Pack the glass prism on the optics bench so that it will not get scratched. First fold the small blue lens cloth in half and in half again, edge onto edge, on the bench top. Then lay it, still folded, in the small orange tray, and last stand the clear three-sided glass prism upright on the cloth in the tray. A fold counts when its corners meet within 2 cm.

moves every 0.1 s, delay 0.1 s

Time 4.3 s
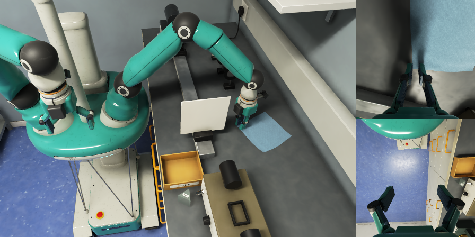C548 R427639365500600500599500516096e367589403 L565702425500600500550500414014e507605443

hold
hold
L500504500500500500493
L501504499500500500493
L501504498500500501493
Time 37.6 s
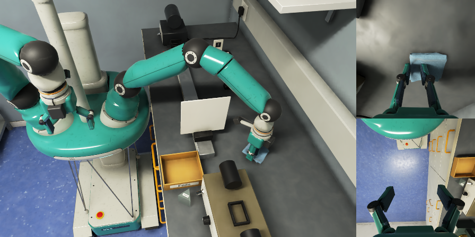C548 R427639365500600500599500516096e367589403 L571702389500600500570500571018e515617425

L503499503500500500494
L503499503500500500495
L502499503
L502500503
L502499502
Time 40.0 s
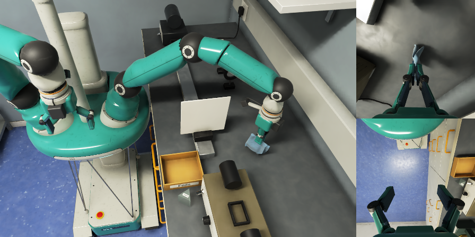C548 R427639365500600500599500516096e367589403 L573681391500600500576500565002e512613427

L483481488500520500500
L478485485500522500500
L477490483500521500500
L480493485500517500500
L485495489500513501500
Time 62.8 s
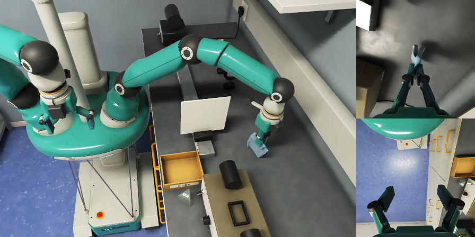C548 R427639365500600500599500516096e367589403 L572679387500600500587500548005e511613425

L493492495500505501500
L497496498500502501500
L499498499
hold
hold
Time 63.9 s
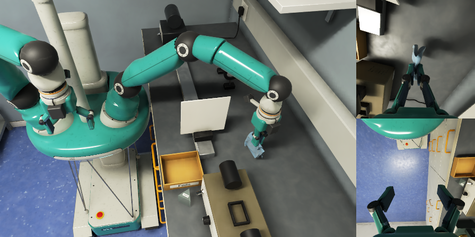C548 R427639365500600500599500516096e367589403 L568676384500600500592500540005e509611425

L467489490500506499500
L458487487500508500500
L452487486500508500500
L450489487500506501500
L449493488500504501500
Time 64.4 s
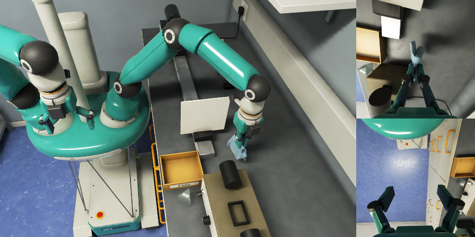C548 R427639365500600500599500516096e367589402 L550671378501600500596499529005e499601428

L449496488500503501500
L449499489
L450501490500501501500
L454505492
L460507493499501501500
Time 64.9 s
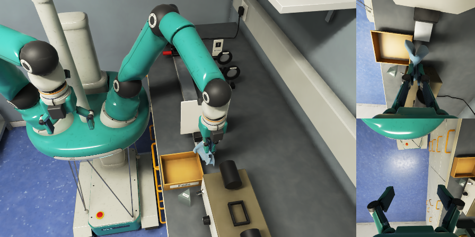C548 R427639365500600500599500516096e367589402 L523670372501600501597499524005e489594433

L470507495
L479505497
L488503499
L495501499
L499500500
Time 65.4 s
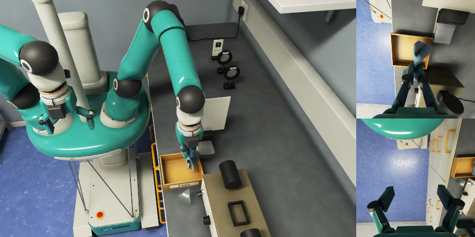C548 R427639365500600500599500516096e367589403 L508673369500600500597500523005e486592434

hold
hold
hold
hold
hold
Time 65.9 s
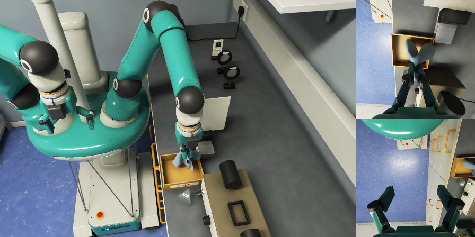C548 R427639365500600500599500516096e367589403 L508674369500600500597500523005e486592434

hold
hold
hold
hold
hold
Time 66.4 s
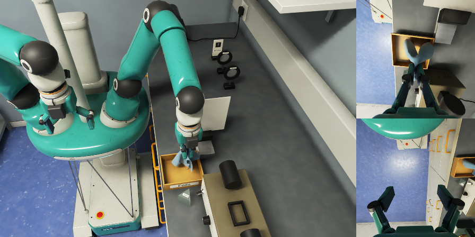C548 R427639365500600500599500516096e367589403 L508674369500600500597500523005e486592434

hold
hold
hold
hold
hold
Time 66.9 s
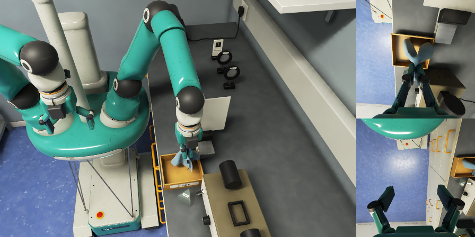C548 R427639365500600500599500516096e367589403 L508674369500600500597500523005e486592434

hold
hold
hold
hold
hold
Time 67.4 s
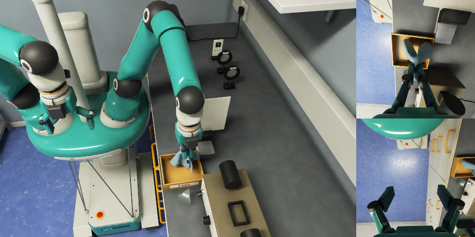C548 R427639365500600500599500516096e367589403 L508674369500600500597500523005e486592434

hold
hold
hold
hold
hold
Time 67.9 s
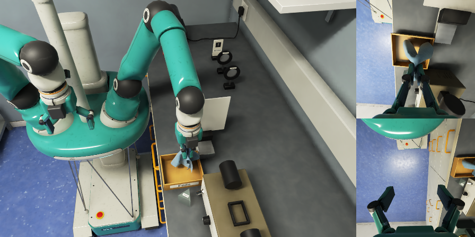C548 R427639365500600500599500516096e367589403 L508674369500600500597500523005e486592434

hold
hold
hold
hold
hold
L499487500500501500500
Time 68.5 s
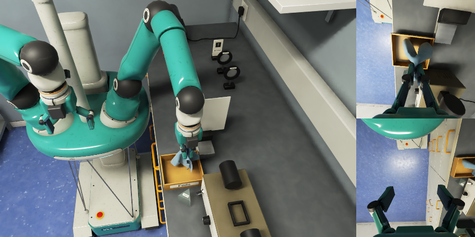C548 R427639365500600500599500516096e367589403 L508674369500600500597500523005e486592434

L500475500
L504468501
L510468503
L525476505501501500500
L539486507
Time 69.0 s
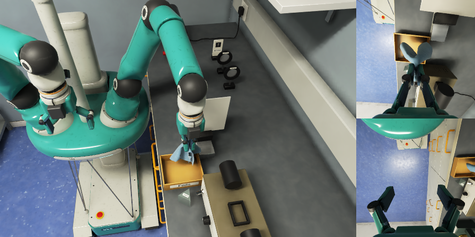C548 R427639365500600500599500516096e367589403 L511661370500600499598500522005e486591436

L548495508500501500500
L550498509
L550499510
L550500510500501499500
L550501512
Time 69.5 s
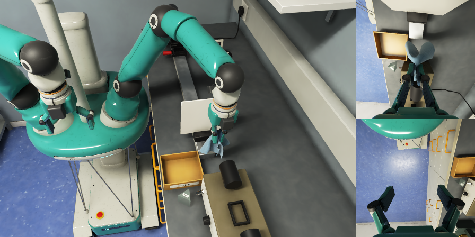C548 R427639365500600500599500516096e367589403 L534658374499600500598501521005e492595432

L549502513
L545503514
L541504515
L539505517
L538505518
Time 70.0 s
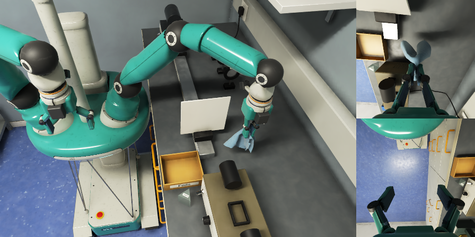C548 R427639365500600500599500516096e367589403 L558660381499600500598501520005e503604426

L537506519
L536507520
L535507520
L533508519
L525513516
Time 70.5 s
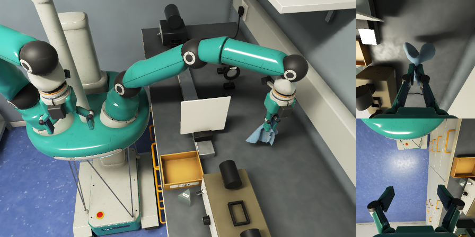C548 R427639365500600500599500516096e367589403 L578664391500600500598500520005e515619423

L516517512
L508518509
L504518509
L500517510
L498517511
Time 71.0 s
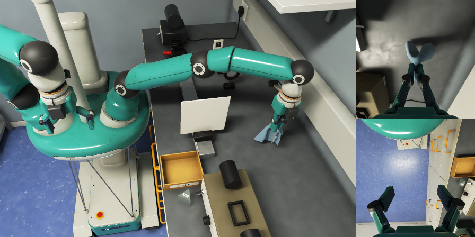C548 R427639365500600500599500516096e367589403 L586673397500600500598500520005e521626424

L497514515
L496512519500501500500
L495510522
L495510523
L496509523
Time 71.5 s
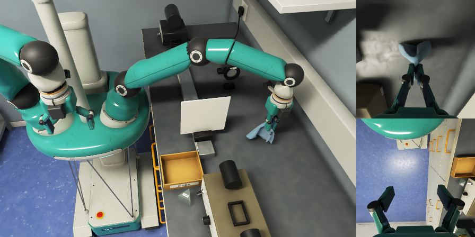C548 R427639365500600500599500516096e367589402 L585681406500600500598500519005e518618431

L496510523
L496510523
L495509523
L495509522
L496508521
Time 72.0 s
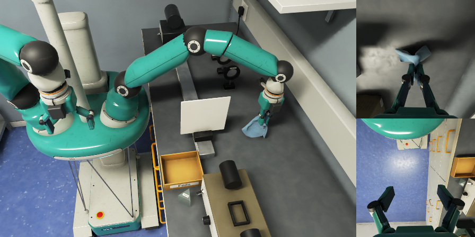C548 R427639365500600500599500516096e367589402 L582687418500600500598500519005e515613438

L496507519
L497505516
L498502511
L499501506
hold
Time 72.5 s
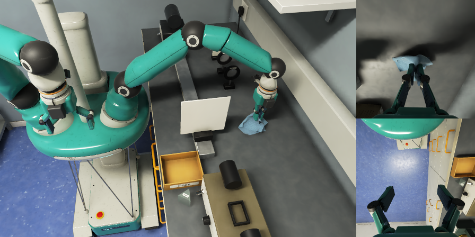C548 R427639365500600500599500516096e367589402 L581691427500600500598500519005e514611442

hold
hold
L499501506
L497504512
L497506515
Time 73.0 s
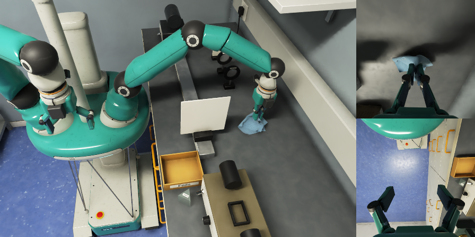C548 R427639365500600500599500516096e367589403 L580692428500600500598500519005e513611443

L497506515
L497506515
L496506515
L497506515
L497506515
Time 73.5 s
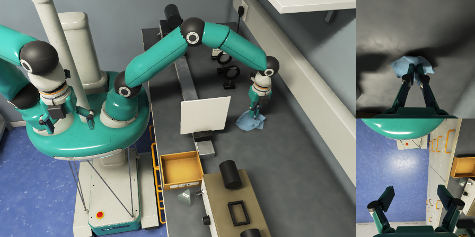C548 R427639365500600500599500516096e367589403 L579696436500600500598500519005e513610446

L498505512
L498504508
L499502504
L500501502
hold
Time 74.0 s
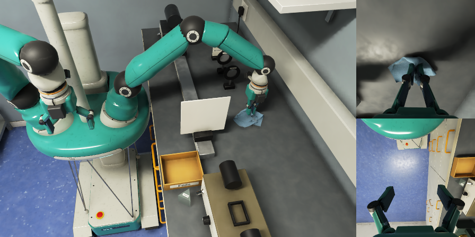C548 R427639365500600500599500516096e367589403 L578699441500600500598500519005e513610448

hold
hold
L501499494
L502499488
L503500484
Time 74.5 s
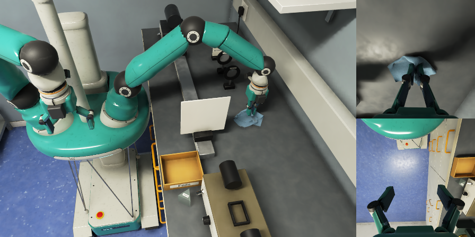C548 R427639365500600500599500516096e367589403 L578699440500600500598500519005e513610447

L503500484
L503500486
L502499488
L501499492
L501499496
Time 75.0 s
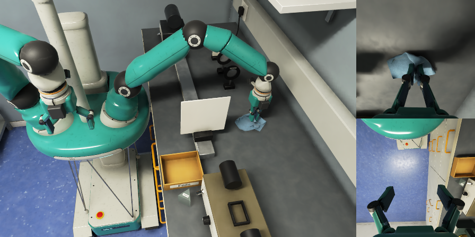C548 R427639365500600500599500516096e367589403 L579699432500600500598500519005e514612444

hold
L500499500
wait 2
L500501500
L500504500500500500510
L500504499500500500507
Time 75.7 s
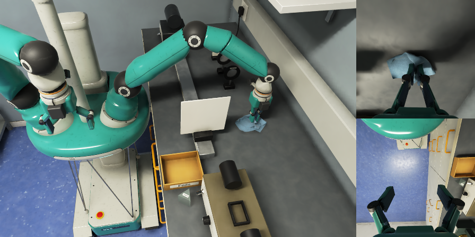C548 R427639365500600500599500516096e367589403 L580699432500600500598500519005e515613444

L500502499500500500516
hold
L500497500500500500517
L500490500
L500482499500500500508
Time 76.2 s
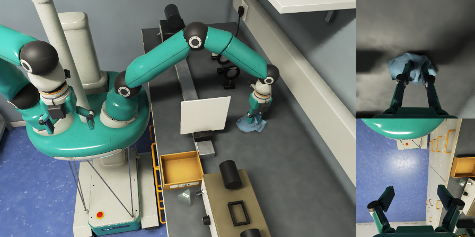C548 R427639365500600500599500516096e367589403 L580701431500600500598500519028e515613443

L501476495
L502475490500500500510
L502478488
L502483489
L502489493
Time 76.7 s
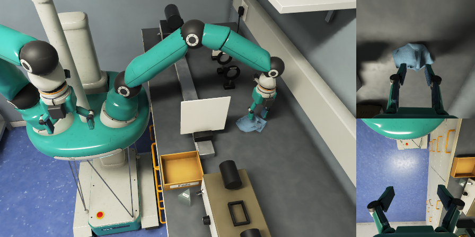C548 R427639365500600500599500516096e367589403 L580690427500600500598500519044e513611442

L501494497
hold
hold
hold
L501508504
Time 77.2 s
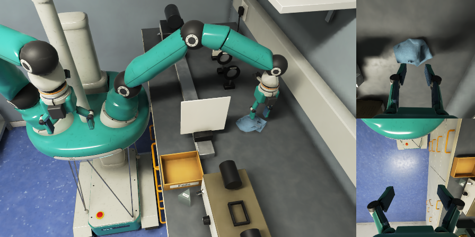C548 R427639365500600500599500516096e367589403 L581687425500600500598500519044e513611442

L502517507
L502524508500501500500
L502524506
L500521504500501500500
L500516501
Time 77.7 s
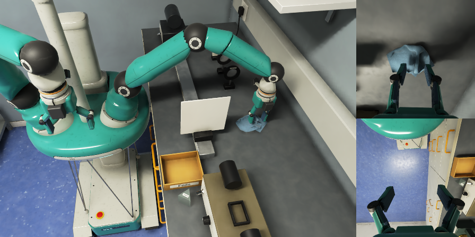C548 R427639365500600500599500516096e367589403 L581699429500600500598500518044e516614442

L500511500
L500509500500500500510
L500505501
L500502502500500500519
L499502503500500500500
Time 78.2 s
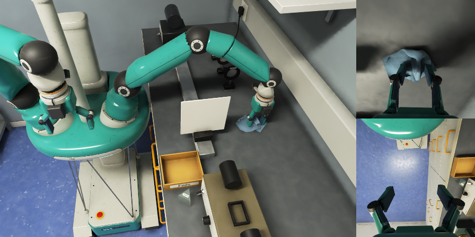C548 R427639365500600500599500516096e367589403 L582702429500600500598500518048e517616442

L499502503500500500519
L500501503
L500501504500500500512
L499501504
L499501504500500500513
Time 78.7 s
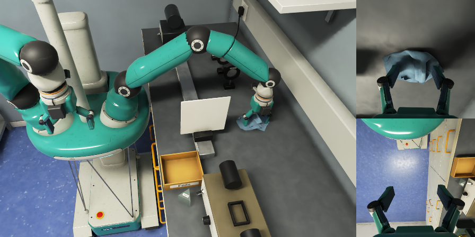C548 R427639365500600500599500516096e367589403 L581704430500600500598500518081e517615443

L499502503
L500502503
L500502503
L500500503500500500496
L499494501
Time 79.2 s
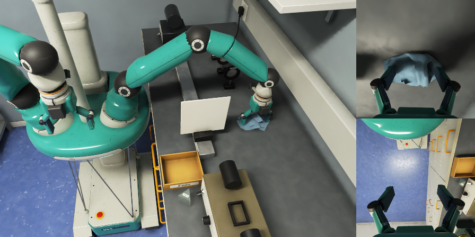C548 R427639365500600500599500516096e367589403 L581705432500600500598500517090e517616443

L499486500500499500490
L500477499500499500490
L500471497500499500478
L500470493
L500471490500500500473
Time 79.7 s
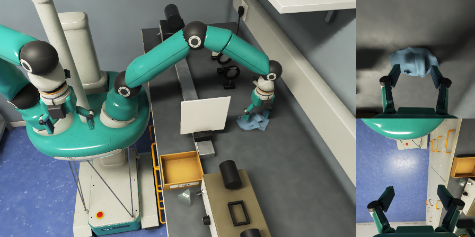C548 R427639365500600500599500516096e367589403 L581695431500600500598500519066e515613444

L501476490
L500483492
L500491496
L500495498
hold
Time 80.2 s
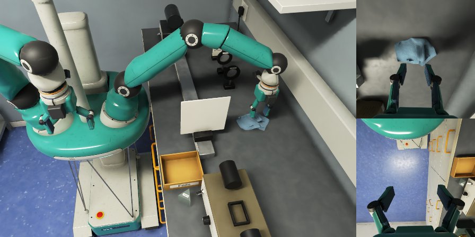C548 R427639365500600500599500516096e367589403 L581686427500600500598500519044e513610442

L500498500500499500500
hold
hold
L504508495500500500489
L507518490500499499481
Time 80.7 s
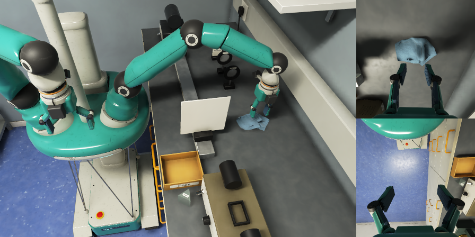C548 R427639365500600500599500516096e367589403 L581686427500600500598500520044e513610442

L508525488
L507525489500499499500
L505522493
L502518498
L500514500
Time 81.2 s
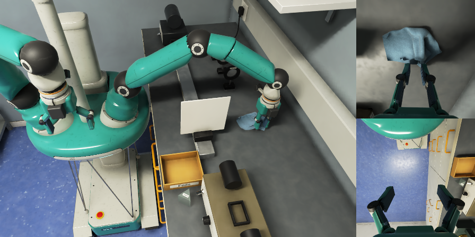C548 R427639365500600500599500516096e367589403 L585700422501600500598499521025e518618439

L499510501500500500509
L500505501
L500502502500499500517
L500502503500498500500
L499502504500497500526
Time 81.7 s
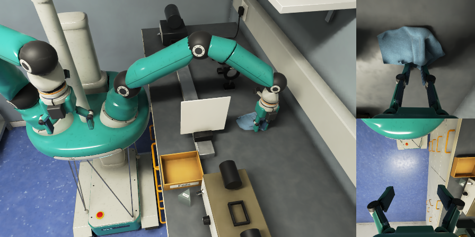C548 R427639365500600500599500516096e367589403 L585702422502600500598498522025e519618439

L499502505500497500500
L499502505500498500523
L499502504500498500500
L499501504500497500509
L499501505500497500500
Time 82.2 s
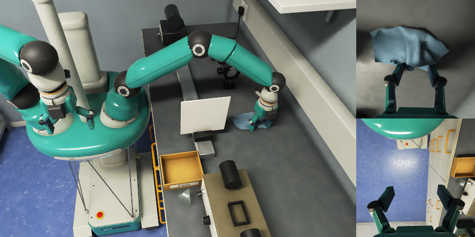C548 R427639365500600500599500516096e367589403 L584703424501600500596498526061e519618440

L500501504500497500512
L500501504500497500500
L499501504500497500512
L499501504500498499500
L499502504500498499500
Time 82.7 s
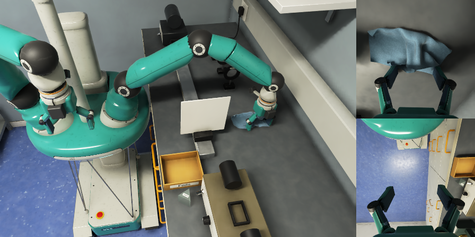C548 R427639365500600500599500516096e367589403 L584704426501600501595499532085e519618440

L500502503500498500500
L500500503500498500492
L500491502500501500500
L500480501500504501490
L499468500500507501490
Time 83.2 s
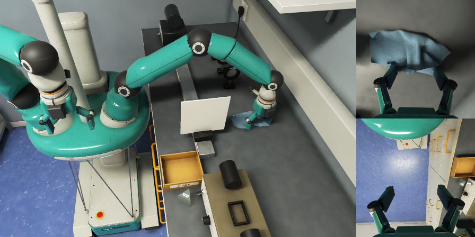C548 R427639365500600500599500516096e367589403 L584703427501600500595499533079e518617441

L498464501500509501490
L498467501500508501470
L499475501500506501500
L500484500
L500492500499502500500
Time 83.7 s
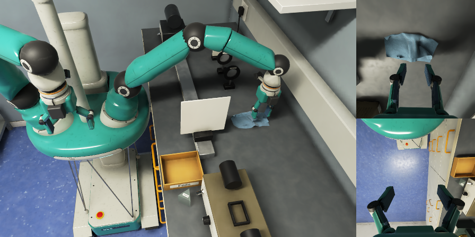C548 R427639365500600500599500516096e367589403 L583687427500600500598500520044e515613442

L499496500
L500498501500500500500
L500499500
hold
hold
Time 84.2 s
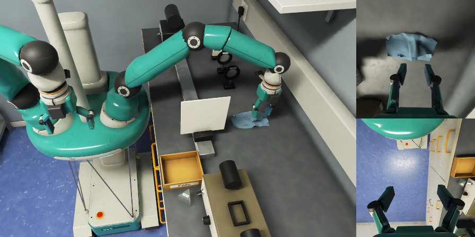C548 R427639365500600500599500516096e367589403 L583686427500600500598500519044e514612442

hold
L497508504
L494518507500499500500
L493525508
L494526507500499500500
L496523504500499500500
